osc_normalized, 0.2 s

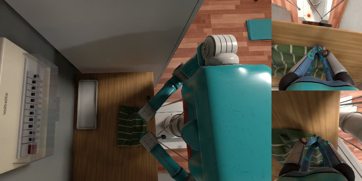R 277 -82 17, 0 0 -100, -55 84 0, 4, tips 0 -9 123, 6 0 127, 0 9 125, -7 0 125. L 277 56 17, 0 0 -100, -78 63 0, 0, tips 0 6 127, 6 0 128, 0 -6 128, -11 0 124. Base. Camera 337 -31 1111, -1 -18 -98, -100 5 0

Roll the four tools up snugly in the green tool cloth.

[0.023, -0.001, 0.078, 0.000, 0.000, 0.000, 1.00, 0.000, 0.000, 0.000, 0.000, 0.000, 0.000, 0.000, 0.000, 0.000, 0.000, 0.000, 0.000, 0.022, 0.000, 0.071, 0.000, 0.000, 0.000, 1.00, 0.000, -0.049, -0.033, -0.079, 0.000, -0.049, 0.000, 0.054, -0.059, 0.067, 0.000, -0.043, 0.000, 0.000, 0.000]
